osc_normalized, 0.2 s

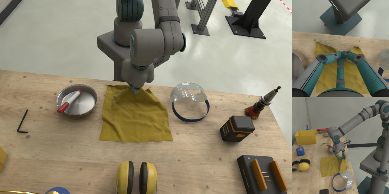R 271 319 69, -19 -24 -95, -36 92 -16, 0, tips 0 -7 179, 9 5 180, -9 6 179. Camera 666 662 654, -52 -36 -78, -70 70 15

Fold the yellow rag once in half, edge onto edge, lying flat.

[0.059, 0.081, 0.100, -0.133, 0.059, -0.063, 0.71, 0.000, 0.000, 0.000, 0.000, 0.000, 0.000, 0.000, 0.000, 0.000]
